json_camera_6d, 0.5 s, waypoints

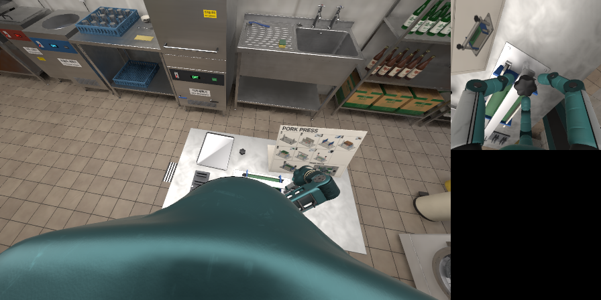R 336 173 727, 0 49 87, -15 86 -48, 48, tips 0 -32 153, 28 16 152, -28 16 152. Base. Camera 865, 0 -48 -88
{"arm": {"position": [0.336, 0.173, 0.727], "rotation": [0.988, 0.133, -0.074, -0.152, 0.862, -0.483], "gripper": 0.048, "thumb": [0.000, -0.032, 0.153], "index": [0.028, 0.016, 0.152], "middle": [-0.028, 0.016, 0.152]}, "base": [0.000, 0.000, 0.000]}

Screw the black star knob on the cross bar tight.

{"arm": {"position": [0.337, 0.173, 0.727], "rotation": [0.895, -0.390, 0.217, 0.447, 0.784, -0.431], "gripper": 0.048, "thumb": [0.000, -0.032, 0.153], "index": [0.028, 0.017, 0.152], "middle": [-0.028, 0.016, 0.152]}, "base": [0.000, 0.000, 0.000]}
